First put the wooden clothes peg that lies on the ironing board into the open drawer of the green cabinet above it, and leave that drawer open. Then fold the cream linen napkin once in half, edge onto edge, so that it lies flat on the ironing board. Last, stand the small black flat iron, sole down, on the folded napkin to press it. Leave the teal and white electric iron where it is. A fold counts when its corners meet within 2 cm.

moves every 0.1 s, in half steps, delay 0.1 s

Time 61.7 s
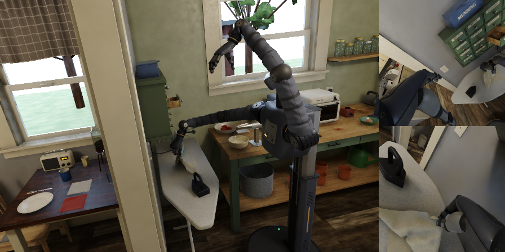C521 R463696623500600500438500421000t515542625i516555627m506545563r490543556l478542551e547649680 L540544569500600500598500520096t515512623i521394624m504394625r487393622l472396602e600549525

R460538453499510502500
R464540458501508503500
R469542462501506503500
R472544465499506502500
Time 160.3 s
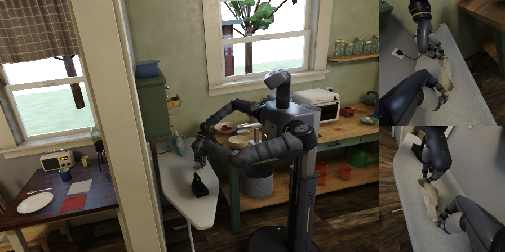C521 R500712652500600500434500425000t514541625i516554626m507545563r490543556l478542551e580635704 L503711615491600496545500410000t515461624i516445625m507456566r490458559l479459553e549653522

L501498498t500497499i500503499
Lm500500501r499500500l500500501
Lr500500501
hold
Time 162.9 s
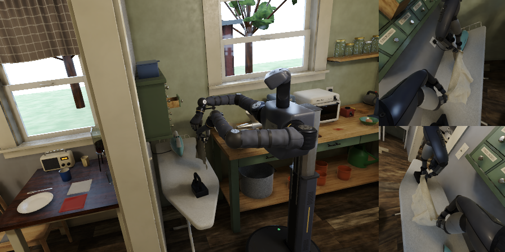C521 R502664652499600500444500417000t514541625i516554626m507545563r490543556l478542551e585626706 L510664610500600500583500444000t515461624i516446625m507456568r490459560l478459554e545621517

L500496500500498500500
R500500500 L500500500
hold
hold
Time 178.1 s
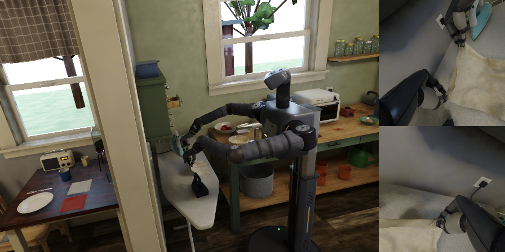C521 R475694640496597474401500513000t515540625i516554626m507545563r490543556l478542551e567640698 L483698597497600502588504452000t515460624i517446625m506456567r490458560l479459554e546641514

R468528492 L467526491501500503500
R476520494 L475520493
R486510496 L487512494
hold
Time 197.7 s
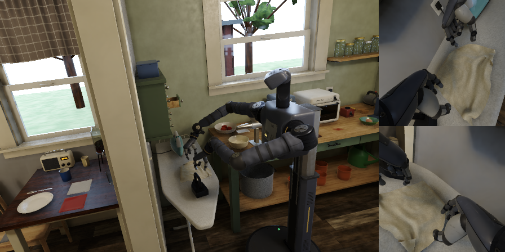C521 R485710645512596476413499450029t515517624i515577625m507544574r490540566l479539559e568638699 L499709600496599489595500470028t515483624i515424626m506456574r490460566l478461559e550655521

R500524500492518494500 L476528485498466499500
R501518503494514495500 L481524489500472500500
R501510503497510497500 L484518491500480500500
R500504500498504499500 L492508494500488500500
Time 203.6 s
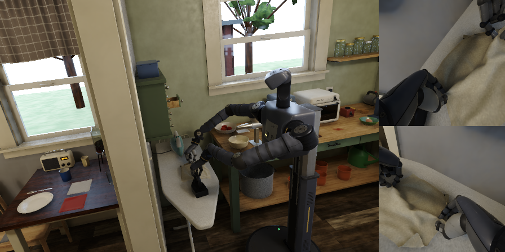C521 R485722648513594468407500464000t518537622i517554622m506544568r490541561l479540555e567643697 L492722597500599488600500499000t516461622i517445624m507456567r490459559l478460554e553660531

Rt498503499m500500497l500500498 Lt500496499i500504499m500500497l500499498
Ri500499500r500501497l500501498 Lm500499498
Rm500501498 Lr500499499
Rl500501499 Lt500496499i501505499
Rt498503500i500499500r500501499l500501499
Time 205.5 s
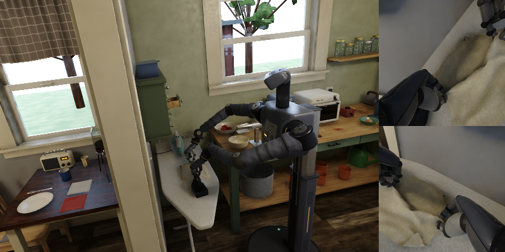C521 R485721648513594468407501464000t517539623i517553624m507545562r490543556l478542551e568642698 L493720597500599488600500499000t516460623i517445624m507455563r490457556l478458551e553660530

R511474505m500500503r500499503 L513476506506504501500m500500502r500501502l501501501
R512476508i500498500m500499503l501499503 L515476507506504501500t500499500m500501503r500501503l501501502
R513478506t499502500m500499503r500499502 L516478507506504501500t500498499i500502499l501501502
R510484507 L515482507504504500500m500501502l500501502
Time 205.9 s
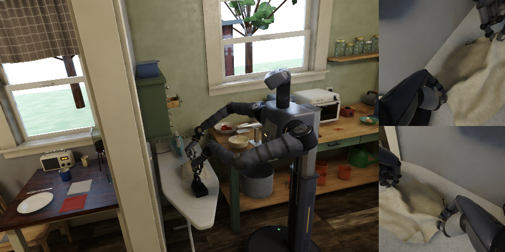C521 R487715649513594468407501464000t516539623i516554625m507544565r490542559l479541553e571639700 L495715598500600492600500496000t516461624i517445625m507456565r490458558l478459552e552659526

R507488503 L509488504504504500500i500502500r500500501
Rt500503499i500497499 L504494502e496492494
Lm499500501
hold
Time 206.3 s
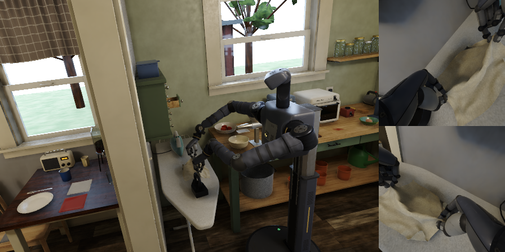C521 R488713650513594468407500464000t515539624i516554625m507544567r490541560l479541554e573637701 L497712599499600495600500493000t515460623i516446625m507457567r490458560l478460554e551658524

Rm500500501
hold
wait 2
L503500499
hold
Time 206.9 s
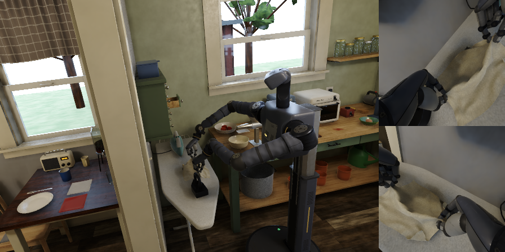C521 R488713650513594468407501464000t515539624i516554625m507544568r490541560l479541554e572637701 L497712599500600495600500493000t515461623i516446625m506456568r490458560l478460554e551658524

hold
R504494502 L504496500
R508490501 L508492501502500501500
R514484504502500501500 L514484504504500500500
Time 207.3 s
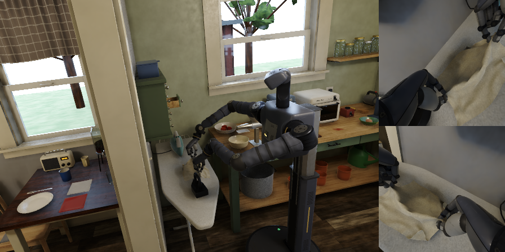C521 R489712650513594468407501464000t515539624i516554625m507544568r490541560l479541554e573637701 L498712599499600495600500493000t515461623i516446625m506456568r490458560l478460554e551658524

R519478506 L520478505504500500500
R523474508502500501500 L524474504504500500500
R525472507502500501500 L526474505507500499500
R525470507502500501500 L526474505507500499500
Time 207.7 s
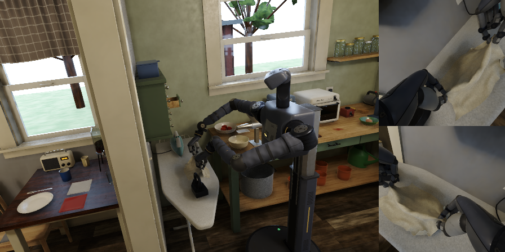C521 R493708651512595470407500464000t515539624i516554625m507544568r490541560l479541554e577634703 L502707600499600499600501493000t515461623i516446625m506456568r490458560l478460554e551657522

R523470508502500501500 L526472505505500498500
R519470506502500501500 L524468506504500500500
R517466506502500501500 L519466506504500500500e494488493
R515462507502500501500 L514464502504500500500e488472492
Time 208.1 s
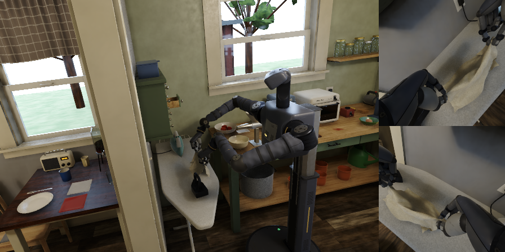C521 R497701653511595471407500464000t515539624i516554625m507544568r490541560l479541554e583630705 L508701602500600503600500493000t515461623i516446625m506456568r490458560l478460554e551657519

R513460506502500501500 L512462503504500500500e486460492
R512460503502500501500 L512460503504500500500e489466495
R512460503502500501500 L512460503e493476497
R510460502502500501500 L510462502503500499500e493474497
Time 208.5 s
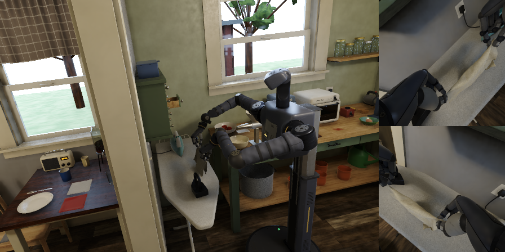C521 R500693654510596473407500464000t515539624i516554625m507544568r490541560l479541554e587627707 L510692603500600506600501493000t515461623i516446625m506456568r490458560l478460554e548650518

R507464503502500501500 L507464503503500499500e491462496
R505474502 L505474502503500499500e493468497
R504484502 L504484502503500499500
R502492501 L503492499
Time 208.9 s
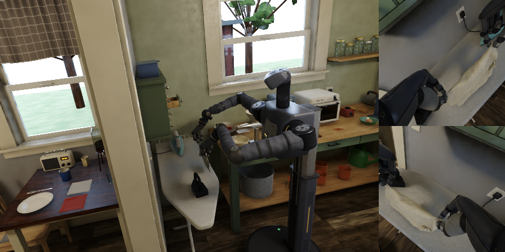C521 R502686655510596474406500465000t515539624i516554625m507544568r490541560l479541554e591624707 L512686604500600508600501493000t515461623i516446625m506456568r490458560l478460554e547644517

hold
R501498498502500501500 L500500500
hold
hold
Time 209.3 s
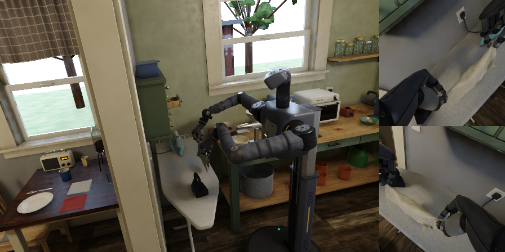C521 R502685655509596474407500464000t515539624i516554625m507544568r490541560l479541554e591624707 L512685604500600509600500493000t515461623i516446625m506456568r490458560l478460554e546643517

R500500500
hold
hold
hold
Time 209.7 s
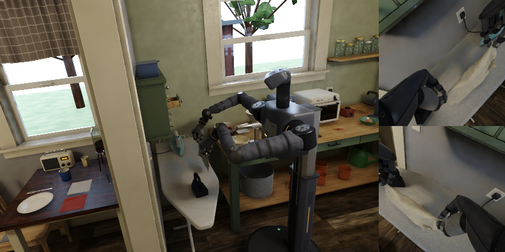C521 R502685655509596474407500465000t515539624i516554625m507544568r490541560l479541554e591624707 L512685604500600509600500493000t515461623i516446625m506456568r490458560l478460554e546644517

hold
hold
hold
hold
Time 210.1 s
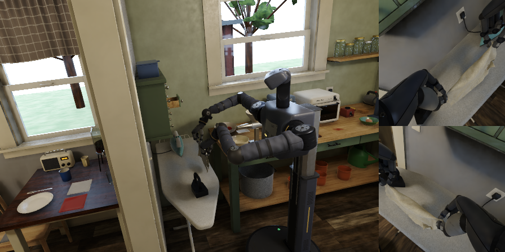C521 R502685655509596474407500465000t515539624i516554625m507544568r490541560l479541554e591624707 L512685604500600509600500493000t515461623i516446625m506456568r490458560l478460554e546644517

hold
hold
hold
hold
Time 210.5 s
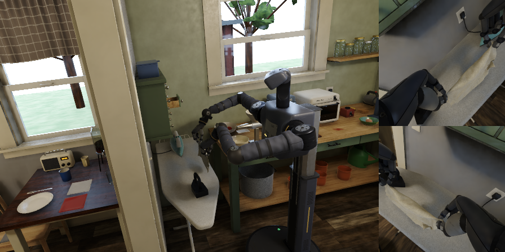C521 R502685655509596474407500464000t515539624i516554625m507544568r490541560l479541554e591624707 L512685604500600509600500493000t515461623i516446625m506456568r490458560l478460554e546644517

hold
hold
hold
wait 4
R504502500 L504502500
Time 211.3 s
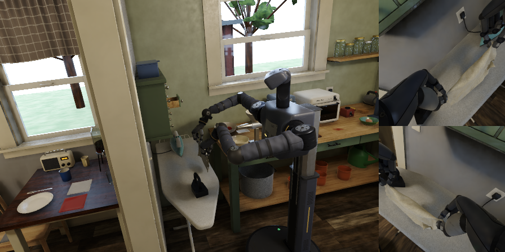C521 R502685655509596474407500464000t515539624i516554625m507544568r490541560l479541554e591624707 L512685604500600509600500493000t515461623i516446625m506456568r490458560l478460554e546644517

R510502502 L511504500
R516506503 L516506503
R520508505 L520508505
R515512505 L516510503
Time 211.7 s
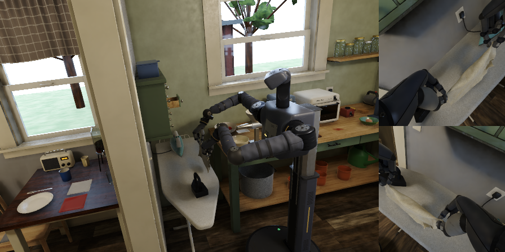C521 R504686655509596474407500465000t515539624i516554625m507544568r490541560l479541554e593623708 L514686604500600509600500493000t515461623i516446625m506456568r490458560l478460554e547644517

R505516502 L504514500
R489522500 L488520497498502499500
R476526496 L476526496498504499500
R470528493 L471528496
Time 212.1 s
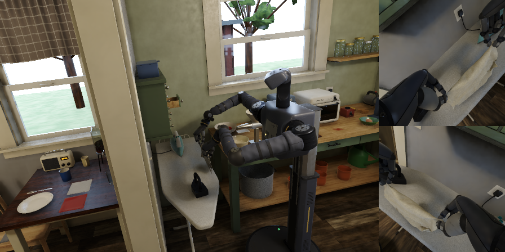C521 R504690656509596474407500464000t515539624i516554625m507544568r490541560l479541554e593623708 L514690604501600508600500492000t515461623i516446625m506456568r490458560l478460554e547646517

R468528494502500501500 L468528492497502501500
R468526494 L468526492497504501500
R468526492502500501500 L468526494
R468526492 L468526494499502502500e499500502
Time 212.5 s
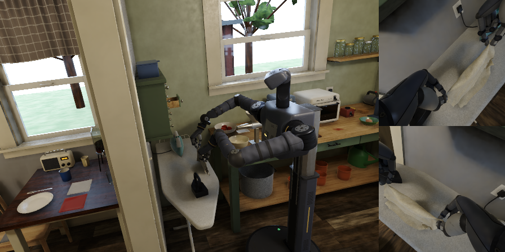C521 R497696655509596475407500464000t515539624i516554625m507544568r490541560l479541554e586627706 L507696603501600506599500490000t515461623i516446625m506456568r490458560l478460554e548648517

R468528494502500501500 L468528494497502501500e501502503
R468528494503500499500 L468526492497504501500e501508507
R468528494 L470528493e503508503
R468528494503498497500 L469528495499504502500
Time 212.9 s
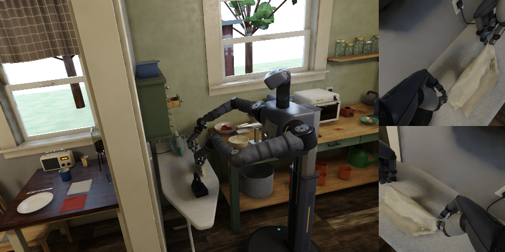C521 R490702653510597476407501464000t515539624i516554625m507544568r490541560l479541554e578632704 L500702601501600505599500488000t515461623i516446625m506456568r490458560l478460554e548649518

R468528494504498495500 L468528494497504501500
R468526492502498495500 L468528494
R468526492502498495500 L468528492497502501500
R468528494504500495500 L470528493497504501500
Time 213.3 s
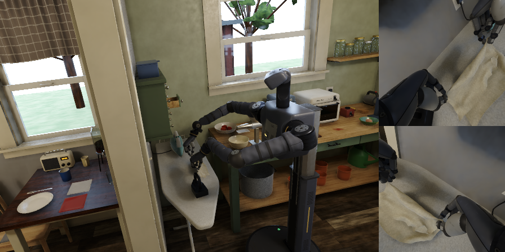C521 R483708652514596478407505463000t515539624i516554625m507544568r490541560l479541554e570637700 L493708600500600503599500486000t515461623i516446625m506456568r490458560l478460554e548651520

R468528494504500495500 L469528495
R468528492504498495500 L469528495499502502500
R468528492504498495500 L470528493497504501500
R470526493 L472528494
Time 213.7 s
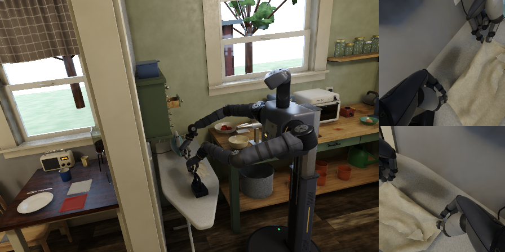C521 R476715651518596481408510462000t515539624i516554625m507544568r490541560l479541554e562643695 L486714599500600501599500483000t515461623i516446625m506456568r490458560l478460554e549653523

R472524494502500496500e466510474 L474524495499502502500
R479518497502498496500e475510478 L480518495499502502500
R486510498e485510484 L486510496
R496506498503500499500e494504493 L494504499
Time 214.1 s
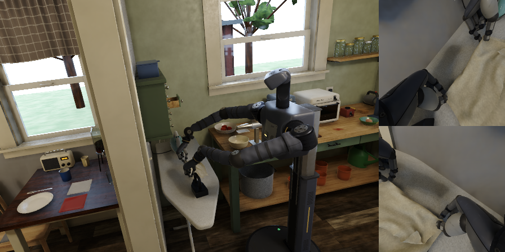C521 R471719650521596482409513461000t515539624i516554625m507544568r490541560l479541554e555646689 L481719598500600500598500481000t515461623i516446625m506456568r490458560l478460554e550655527

Re496498498 L500502500
R500498500
hold
hold
hold
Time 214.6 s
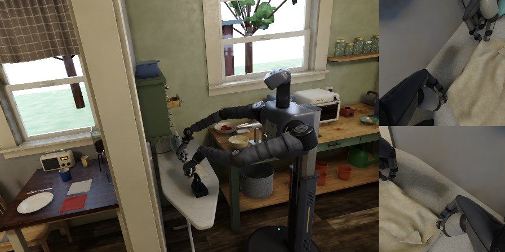C521 R470720650521596483409514461000t515539624i516554625m507544568r490541560l479541554e554646688 L481720598500600500598500481000t515461623i516446625m506456568r490458560l478460554e551655528

R498500499499500502500 L496498498499502502500
R493498497 L495496498498504504500
R486498496497502503500 L491496496498506505500
R481496494497502503500 L487494494497508507500
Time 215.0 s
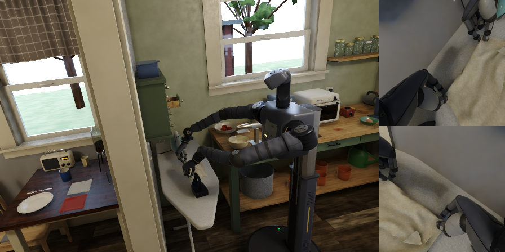C521 R469719650521596482409512461000t515539624i516554625m507544568r490541560l479541554e554646688 L480719598498600499598502479000t515461623i516446625m506456568r490458560l478460554e551655528

R479498493498502504500 L485494493496508509500e502508495
R478496490498502505500 L485492493495510511500
R477496492496502505500 L485494493495510511500
R477496492496500505500 L483492494497510512500
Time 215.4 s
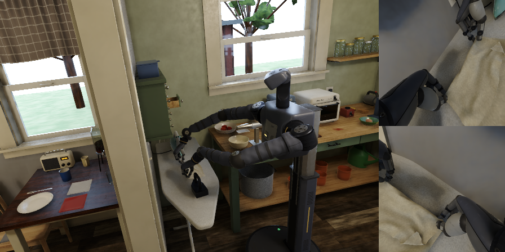C521 R464719648517596480408509463000t515539624i516554625m507544568r490541560l479541554e552648686 L476718596491599496596508472000t515461623i516446625m506456568r490458560l478460554e551656526

R477496492498500505500 L483494494498510510500
R477496492498502505500 L484492493495510511500
R475496491496502505500 L484492493495510511500
R477496492496502505500 L485492493495510511500
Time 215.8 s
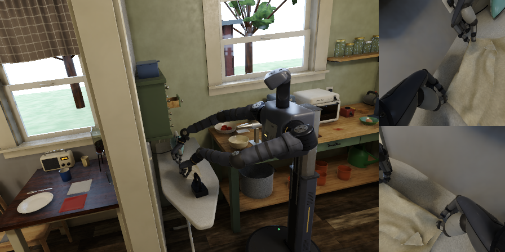C521 R459718646514596477407504463000t515539624i516554625m507544568r490541560l479541554e549649683 L473716595482598494593515465000t515461623i516446625m506456568r490458560l478460554e550655525

R479496493498502505500 L485494493496508509500
R481496494498502505500 L487494494497508507500e502506495
R485496495 L489494495499506508500e502512496
R489498495 L493498497499504506500e503512497
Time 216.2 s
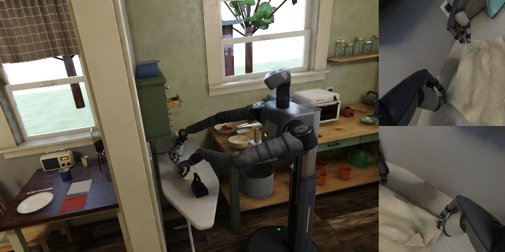C521 R454717645510596475407500464000t515539624i516554625m507544568r490541560l479541554e547651680 L469715594476597493589519459000t515460623i516446625m506456568r490458560l478460554e550655524

R495498498499500502500
hold
hold
hold
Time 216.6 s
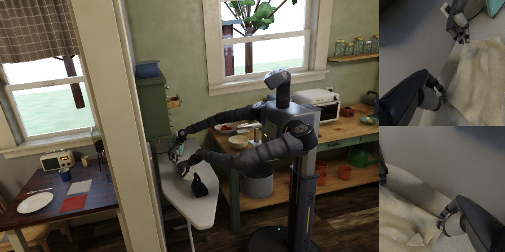C521 R453717644509596474407499464000t515539624i516554625m507544568r490541560l479541554e546651678 L468715593474596493588521458000t515460623i516446625m506456568r490458560l478460554e551657523

hold
hold
R499508497507498494500 L498506499497500497500
R497514497513498491500 L496514500497500492500
R494514495513496491500 L496518500497498492500
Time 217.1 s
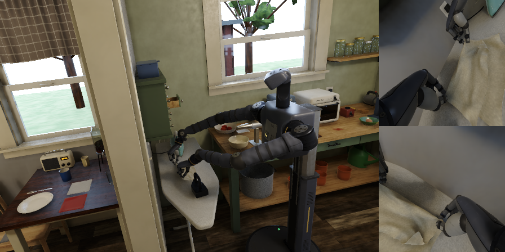C521 R453718644512597477407503463000t515539624i516554625m507544568r490541560l479541554e546651678 L468716594475597492588519457000t515460623i516446625m506456568r490458560l478460554e551656524

R495512498512496492500 L496518498497498492500
hold
R500500500503500499500 L500502500
hold
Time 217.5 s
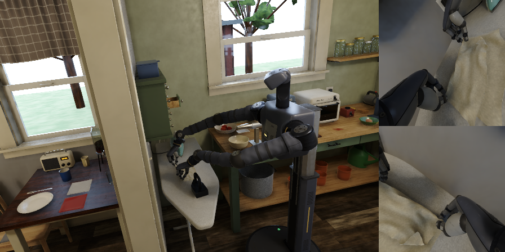C521 R453720644517597484408510462000t515539624i516554625m507544568r490541560l479541554e542651673 L468719593480597490590514458000t515460623i516446625m506456568r490458560l478460554e551657529

hold
Rr500500501l500500501
Rt500499500i500501500m500500501r500500502
Rt500492500i499508500m500499503r499500503l501498503
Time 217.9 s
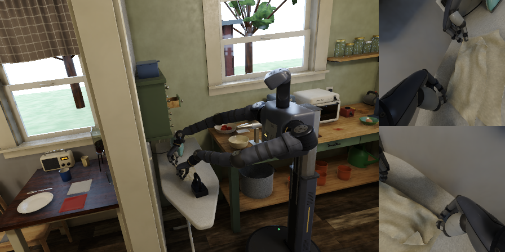C521 R453720644517597484408510462000t515539624i516554625m507544568r490541560l479541554e542651673 L468719594480597490590514458000t515460623i516446625m506456568r490458560l478460554e551657529

Rt500488501i499513501m500500505r499500504l500498503
Rt500488501m500500505l500500502
Ri499507500m500500502r500500502l500500502
Rt500497500m500500502r500500502
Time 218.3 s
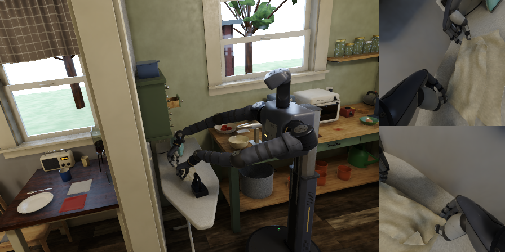C521 R453720644517597484408510462012t515528625i515566626m507543573r490541564l479539557e542651673 L468719594480597490590514458000t515460623i516446625m506456568r490458560l478460554e551657529

hold
Rr500499501l500500501
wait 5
R500498500
R498486499
R498474499
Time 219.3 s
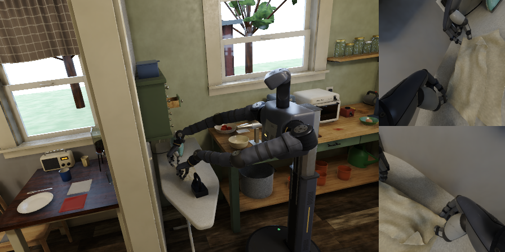C521 R453720644517597484408510462014t515526624i515567625m507543575r490540566l478539559e542651673 L468719593480597490590514458000t515460623i516446625m506456568r490458560l478460554e551657529

R501466498
R503464497502496501500
R510464498503490503500
R518468495505480509500e514480526
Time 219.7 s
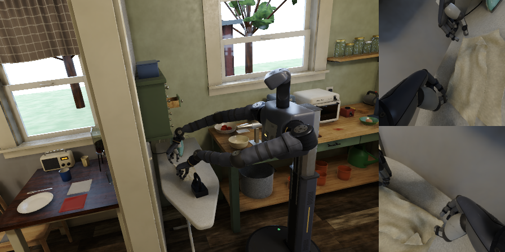C521 R453714644517597485408510462014t515526624i515567625m507543575r490540566l478539559e542648675 L468719593480597490590514458000t515460623i516446625m506456568r490458560l478460554e551657529

R525476494506474511500
R531484494506470511500
R533492495506468511500
R533492495505468513500
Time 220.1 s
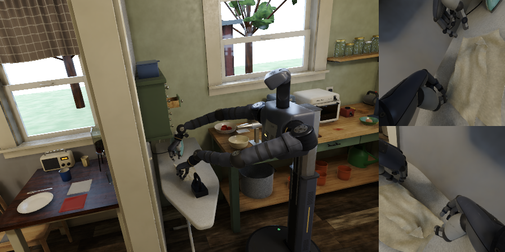C521 R457709643512599492416505446014t515526624i515567625m507543575r490540566l478539559e546645681 L468719593480597490590514458000t515460623i516446625m506456568r490458560l478460554e551657529

R531490494505468513500
R531490494506470511500
R527494494505476509500
R518494495503482508500
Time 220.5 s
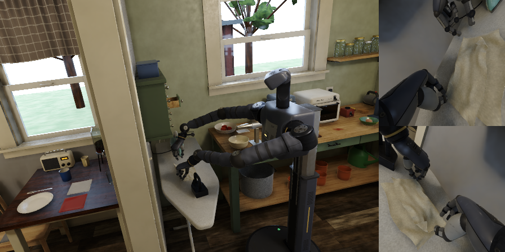C521 R464707642503600498431501428014t515526624i515567625m507543575r490540566l478539559e551644686 L468719594480597490590514458000t515460623i516446625m506456568r490458560l478460554e551657529

R510498498
R503500499500496500500
hold
hold
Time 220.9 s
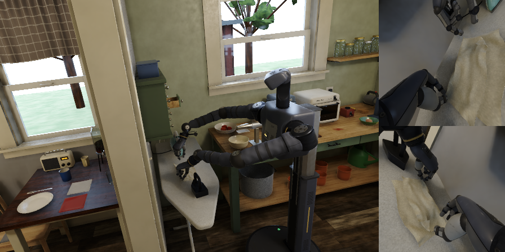C521 R466706642500600500437500422014t515526624i515567625m507543575r490540566l478539559e553644687 L468719593480597490590514458000t515460623i516446625m506456568r490458560l478460554e551657529

R502510495507508494500
R504524491515516487500
R505532485519520482500
R504536486519522482500
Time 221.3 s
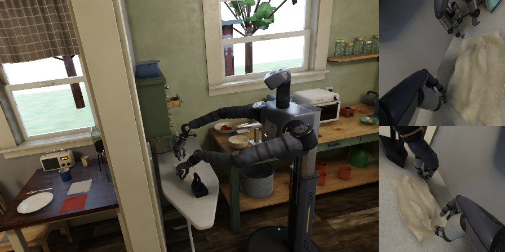C521 R467709641505600505433506426014t515526624i515567625m507543575r490540566l478539559e551644686 L468719594480597490590514458000t515460623i516446625m506456568r490458560l478460554e551657529

R502536490514516489500e479498479
R502532496507508494500
R503528499
R505524502
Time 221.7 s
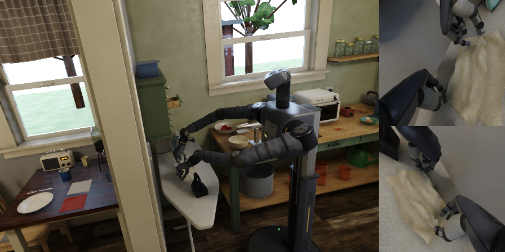C521 R468716639515598513426520435014t515526624i515567625m507543575r490540566l478539559e547644682 L468719593480597490590514458000t515460623i516446625m506456568r490458560l478460554e551657529

R508512506
R509504509
R511498509
R513498510
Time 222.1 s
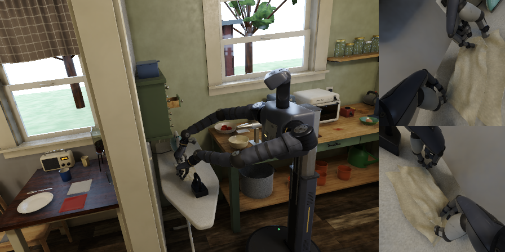C521 R469720640515598513426520436014t515526624i515567625m507543575r490540566l478539559e548645682 L468719594480597490590514458000t515460623i516446625m506456568r490458560l478460554e551657529

hold
R504500502
hold
R500500500
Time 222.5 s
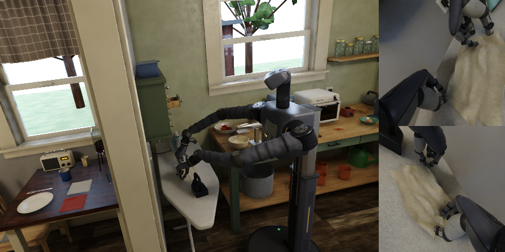C521 R471720642515598513426520436014t515526624i515567625m507543575r490540566l478539559e549645684 L468719594480597490590514458000t515460623i516446625m506456568r490458560l478460554e551657529

Rt500504500i500496500
R498500499t499505500
Rt500505500i501495500
R497500497t500505500i501495500
